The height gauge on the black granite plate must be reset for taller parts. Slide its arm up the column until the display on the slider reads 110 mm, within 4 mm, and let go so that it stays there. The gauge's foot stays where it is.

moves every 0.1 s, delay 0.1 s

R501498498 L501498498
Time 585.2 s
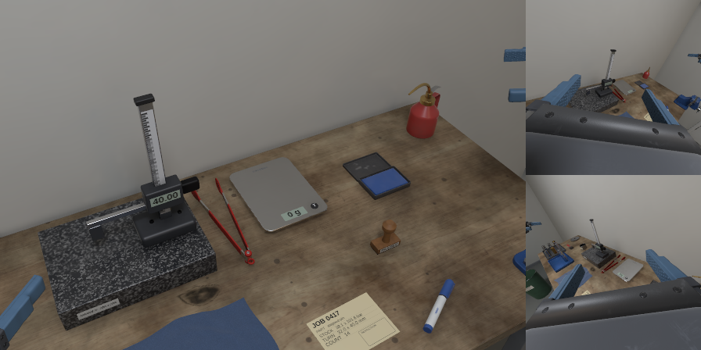C542 R600614441405519527526496596110e748683410 L422617343525513596597500475110e471696224

R493502500500499499500
R482507501500496498495
R468513503500494497500 L501499499
R458517505500492495500e477481535
R453520505500491495500e472479538
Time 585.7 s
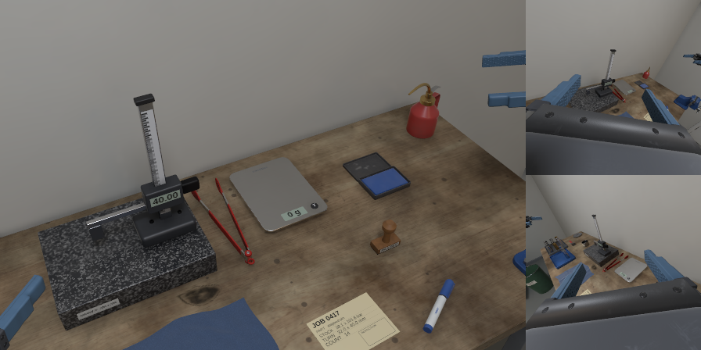C542 R590618442405522521520495598105e746679416 L422617343525513596597500475110e471696224

R451521505501491495495e469479539
R452521504501492495500e467480538
R453520504500492495497e465479537
R453520504500492495500e463479536
R453520504500492495497e461480535
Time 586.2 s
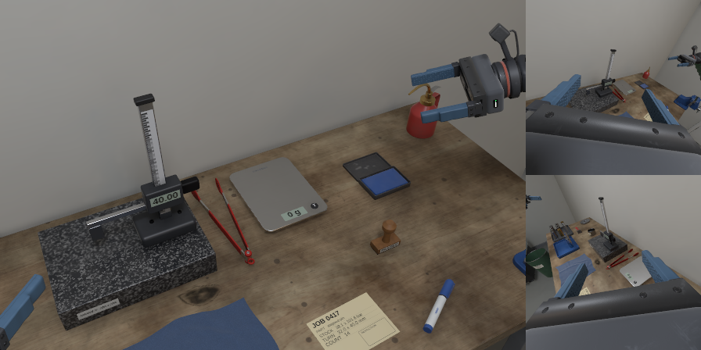C542 R564630446405531505504494600097e731669434 L422617343525513596597500475110e471696224

R452521505500492495500e456483535
R452520505500492495500
R453521505501493496500
R452521504501493496495
R453520504500493496500
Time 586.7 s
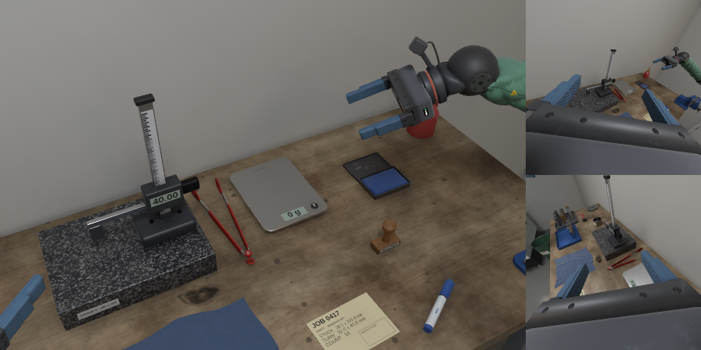C542 R538642450409540492488494599089e710661451 L422617343525513596597500475110e471696224

R453520503500493495497
R453521504500493496500
R452521504500493496497
R453521503500493496500
R453520502501494496500
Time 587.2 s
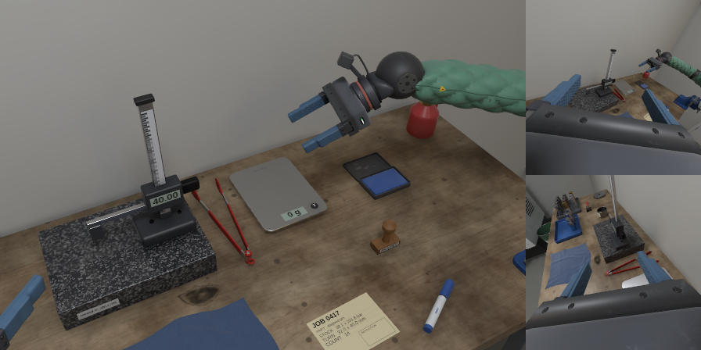C542 R512655453414547479474496597083e686655463 L422617343525513596597500475110e471696224

R453521502501494496500
R454521501500494496500e443494511
R453523500500494496500e442493509
R453522499501494497500
R456522498501495497500
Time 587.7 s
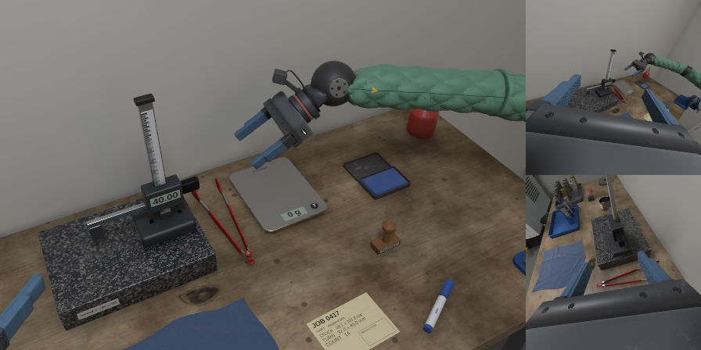C542 R487667455421553469463498593083e659651470 L422617343525513596597500475110e471696223

R460521496500496497500
R469517495500496498500
R476514493500497498500
R486508494
R495502496
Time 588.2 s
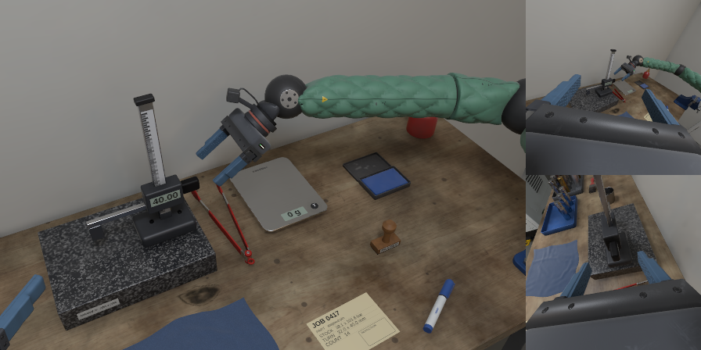C542 R469678453426557463456501590083e638652471 L422617343525513596597500475110e471696223

hold
hold
hold
R500499498
R500498498500499500500
R501497497
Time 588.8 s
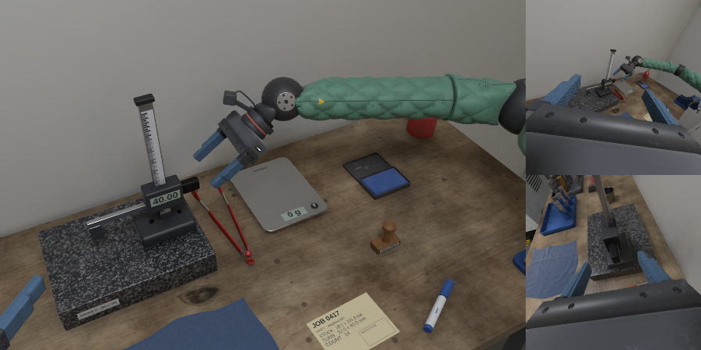C542 R468678453426557464456500590083e636652471 L422617343525513596597500475110e471696223

hold
L501498498
hold
hold
R491506495501501500487
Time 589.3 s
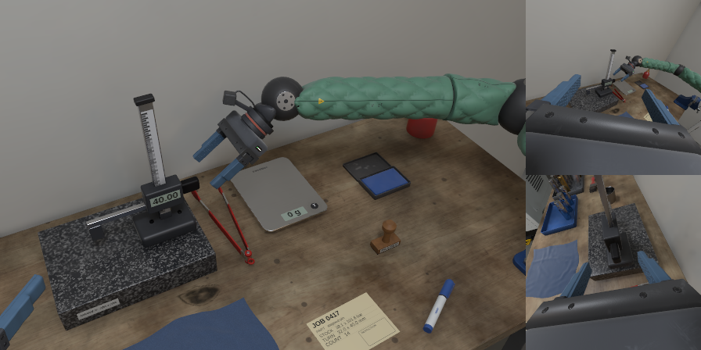C542 R468678452426557463455500590083e636652471 L422617343525513596597500475110e471696223

R482514492501501500474
R479517490e470502498
R481515491500500500472
R487509492
R494504495
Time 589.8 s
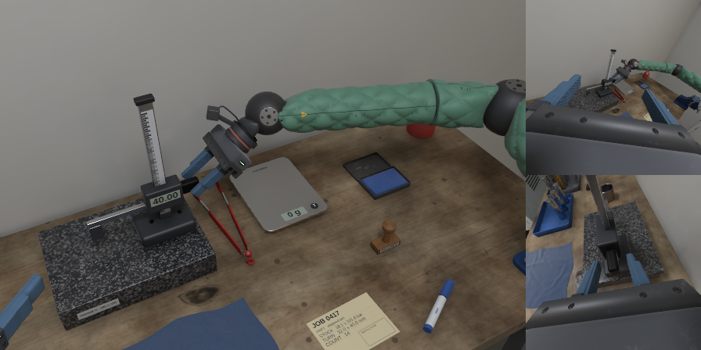C542 R459685449426557464456500590047e628652471 L421617343525513596597500475110e471696223

L502498498
R500498498
R501498498501500500460
R500498498501500500460
R500498499500500500475
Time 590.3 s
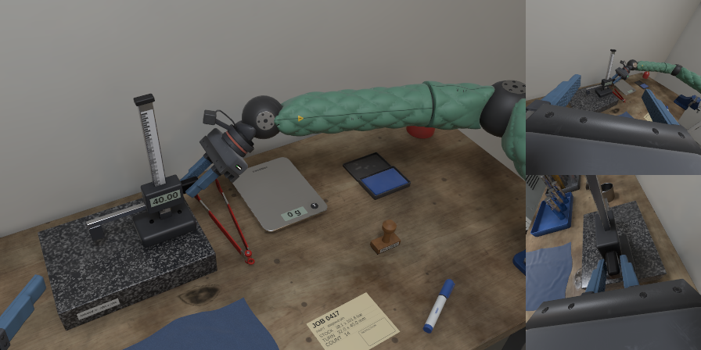C542 R458686448426557464456499590018e626653471 L422617343525513596597500475110e471696223

hold
R500497499
R500491499
R500483499
R500473498
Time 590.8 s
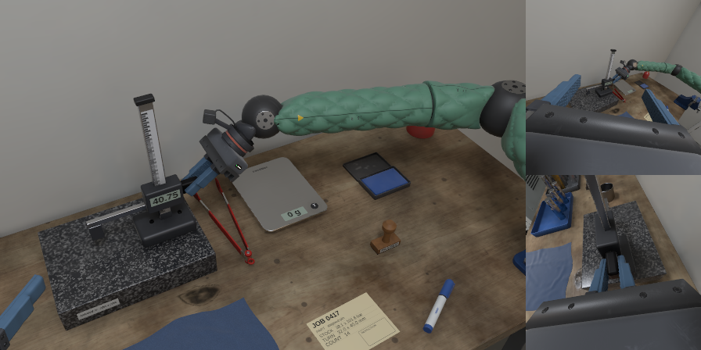C542 R458686449426557464456500590018e626653471 L422617344525513596597500475110e471696223

R501468498
R501466498
R501466498
R500472498
R500480498e490493498
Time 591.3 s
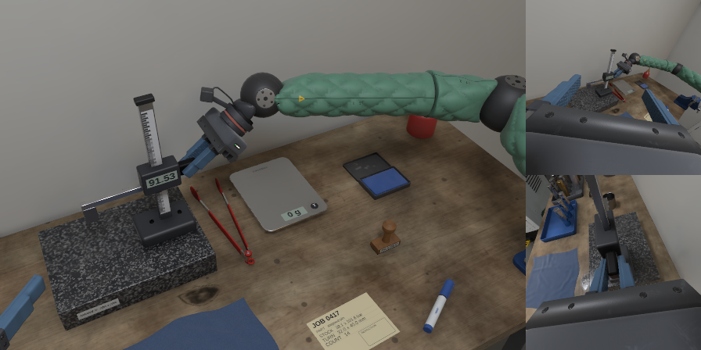C542 R458672449427558464456500590018e626649471 L422617343525513596597500475110e471696223

R500487498e491496499
hold
R501494498
hold
R501498498500500500500
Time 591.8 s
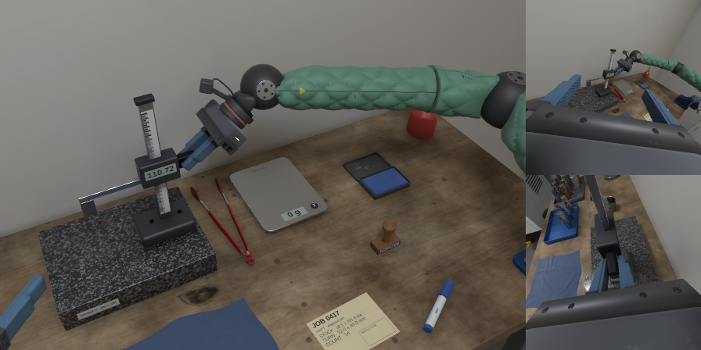C542 R458669449427557464456500590018e626647471 L422617343525513596597500475110e471696223

hold
hold
hold
hold
hold
hold
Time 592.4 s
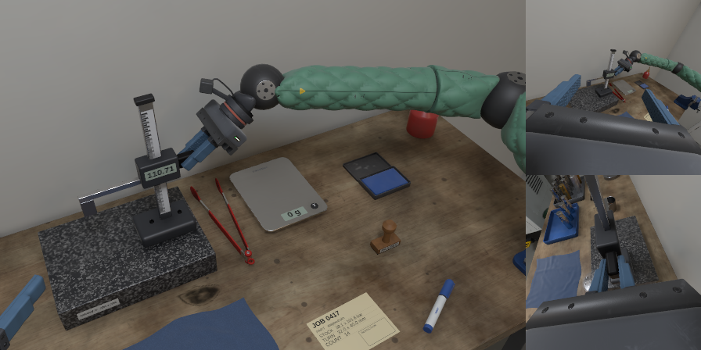C542 R458669449427557464456500590018e626647471 L422617343525513596597500475110e471696223

hold
R501498498500500500526
hold
hold
hold
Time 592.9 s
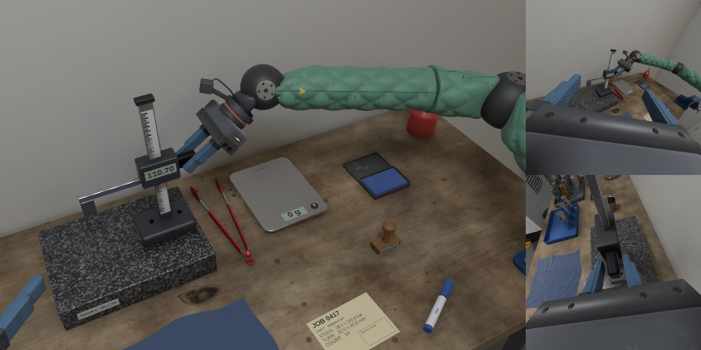C542 R458669448427557464456500590043e626647471 L422617343525513596597500475110e471696223

R501498499500500500533
R508492503500500501500
R519484508501501501528 L501498498
R530474514
R538468517500500500500
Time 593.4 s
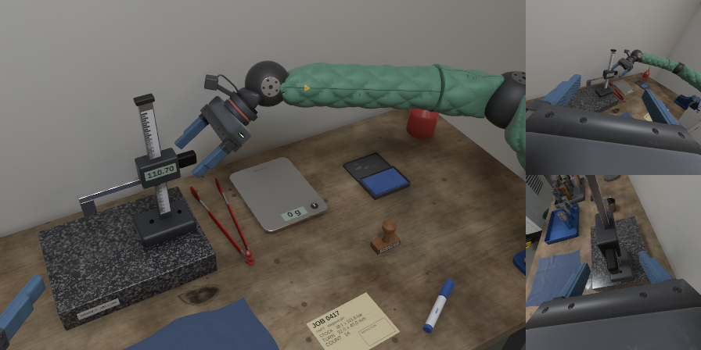C542 R461666450426557464456500590093e629647471 L421617344525513596597500475110e471696223

R537469516 L501498498
R532474514
R520482509
R508492503
L500499498
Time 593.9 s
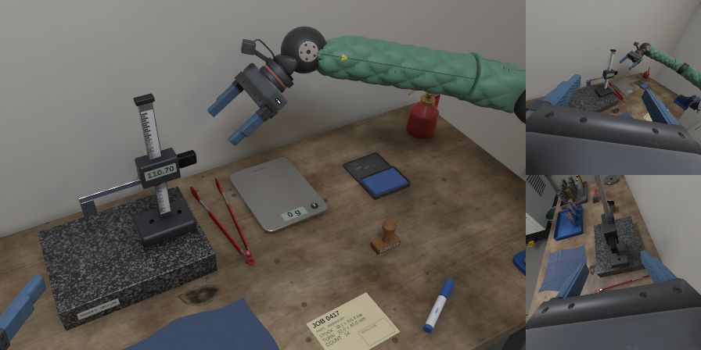C542 R478653458426557464456500590093e643647471 L422617343525513596597500475110e471696223

hold
hold
hold
R502497498 L502498498
R502497498
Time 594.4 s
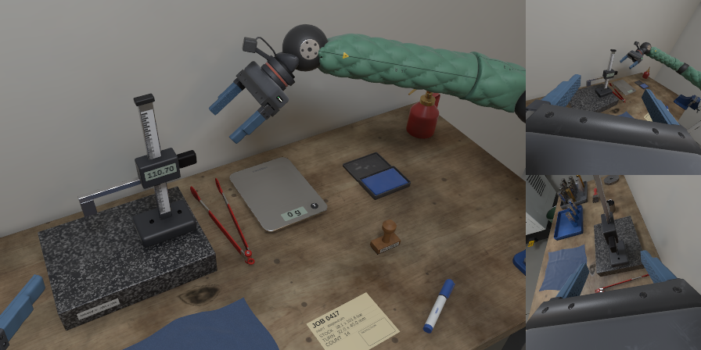C542 R478653459426557464456500590093e644647471 L422617343525513596597500475110e471696223

R501497498
hold
hold
hold
hold
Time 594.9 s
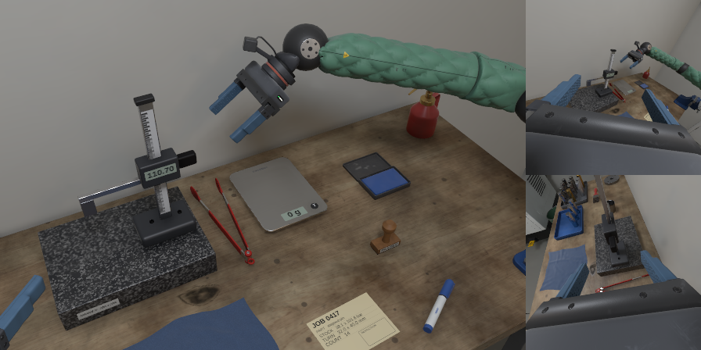C542 R478653458426557464456500590093e644647471 L422617343525513596597500475110e471696223

hold
hold
R501498498
hold
hold
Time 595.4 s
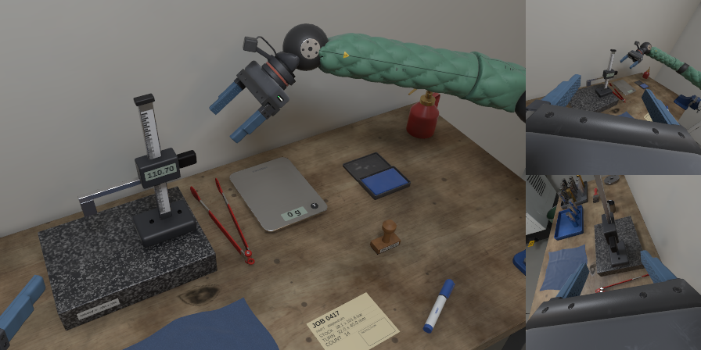C542 R478653458426557464456500590093e644647471 L422617343525513596597500475110e471696223

hold
hold
hold
hold
hold
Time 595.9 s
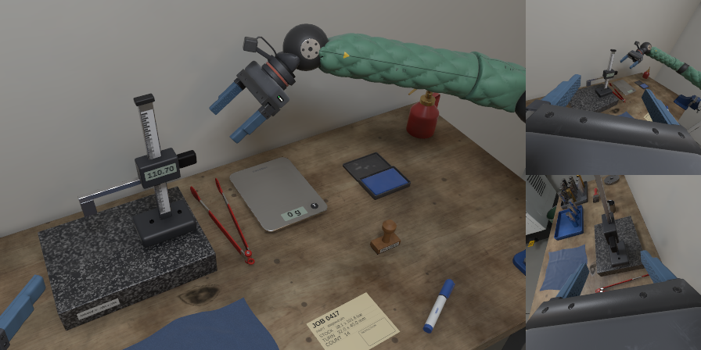C542 R478653458426557464456500590093e644647471 L422617343525513596597500475110e471696223

hold
hold
hold
hold
hold
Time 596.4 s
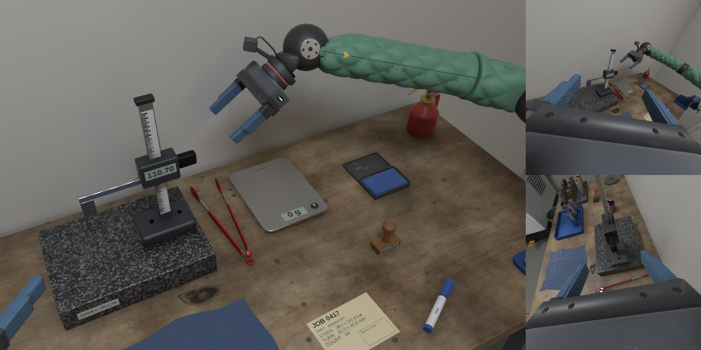C542 R478653458426557464456500590093e644647471 L422617343525513596597500475110e471696223

done
